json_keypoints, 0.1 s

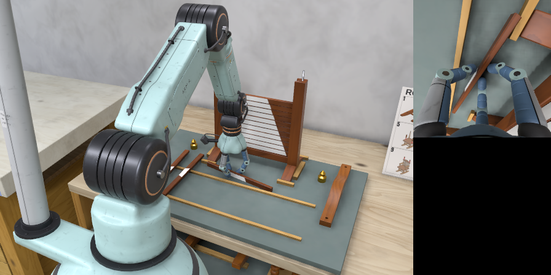R 528 35 33, 0 0 -100, 98 -21 0, 24, tips 0 -20 147, 18 10 146, -17 10 147. Base. Camera -459 -393 787, 77 40 -50, 45 -89 -3
{"arm": {"points": [528.1, 35.6, 152.9, 506.3, 40.0, 32.8, 549.8, 30.8, 32.9], "thumb": [0.0, -20.3, 146.7], "index": [17.8, 9.8, 146.4], "middle": [-17.4, 10.1, 146.6]}, "base": [0.0, 0.0, 0.000]}

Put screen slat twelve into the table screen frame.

{"arm": {"points": [528.2, 35.6, 152.7, 510.9, 39.1, 32.7, 545.4, 31.8, 32.7], "thumb": [0.0, -16.1, 146.4], "index": [13.8, 7.9, 146.2], "middle": [-13.4, 7.1, 146.6]}, "base": [-0.1, 0.0, 0.000]}
